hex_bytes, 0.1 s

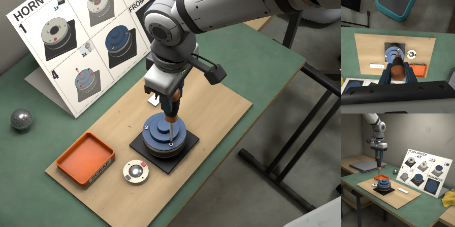R 7 759 514, 0 100 0, -51 0 -86, 29. Camera 1014, 1 84 54, 100 -1 0

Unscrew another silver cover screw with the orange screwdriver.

8058017FA7F37FFAC6FF2
